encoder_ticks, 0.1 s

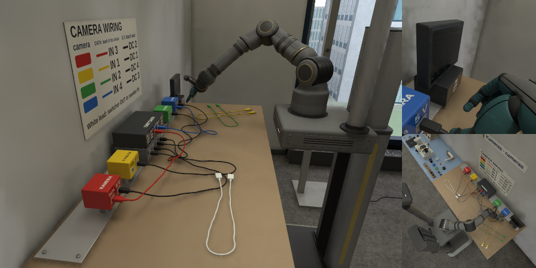R joints 50 56 43 95 64 -55 -17, 582 -245 91, 55 -9 -83, -6 -100 6, 16, tips 13 19 104, 13 60 105, 6 36 62. Torso joints 594. Base. Camera 331 1072 495, 13 -90 -41, -99 -14 1
2615,2688,2538,3133,2781,1428,1852,16,13,19,104,13,60,105,6,36,62,594,0,0,2048

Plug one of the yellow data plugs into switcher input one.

2611,2682,2542,3132,2860,1335,1914,16,13,19,104,13,60,105,6,36,62,594,0,0,2048
